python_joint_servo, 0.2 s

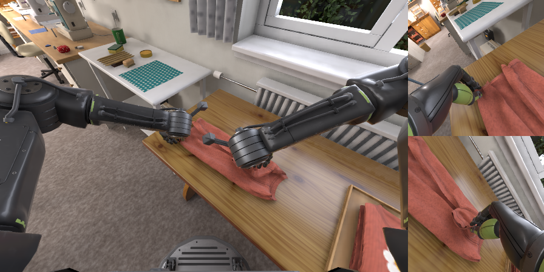R joints 108 28 -117 133 67 -97 130, 369 -152 68, -8 -15 -99, 88 -47 0, 0, tips 15 41 125, 22 53 126, 3 48 126, -12 46 122, -28 48 109. L joints 96 23 -115 105 53 -82 139, 517 94 23, 15 -17 -97, -73 -69 1, 0, tips 16 -39 125, 21 -54 127, 5 -50 126, -13 -47 122, -28 -49 109. Torso joints 284. Base. Head 0 49. Camera 100 0 510, 66 0 -75, 0 -100 0
right.servo_j([1.889, 0.488, -2.047, 2.328, 1.168, -1.694, 2.265])
right.gripper.move(0.000)
right.move_thumb(0.015, 0.041, 0.125)
right.move_index(0.022, 0.053, 0.126)
right.move_middle(0.003, 0.048, 0.126)
right.move_ring(-0.012, 0.046, 0.122)
right.move_little(-0.028, 0.048, 0.109)
left.servo_j([1.680, 0.410, -2.005, 1.839, 0.921, -1.432, 2.420])
left.gripper.move(0.000)
left.move_thumb(0.016, -0.039, 0.125)
left.move_index(0.021, -0.054, 0.127)
left.move_middle(0.005, -0.050, 0.126)
left.move_ring(-0.013, -0.047, 0.122)
left.move_little(-0.028, -0.049, 0.109)
torso.move(0.284)
base.move(0.000, 0.000, 0.000)
head.move(-0.002, 0.851)

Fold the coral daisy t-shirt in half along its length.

right.servo_j([1.909, 0.521, -2.040, 2.330, 1.174, -1.683, 2.231])
right.gripper.move(0.001)
right.move_thumb(0.021, 0.083, 0.098)
right.move_index(0.018, 0.028, 0.113)
right.move_middle(0.006, 0.035, 0.119)
right.move_ring(-0.012, 0.047, 0.122)
right.move_little(-0.028, 0.049, 0.109)
left.move_thumb(0.017, -0.060, 0.116)
left.move_index(0.020, -0.037, 0.120)
left.move_middle(0.005, -0.044, 0.122)
left.move_little(-0.028, -0.050, 0.109)
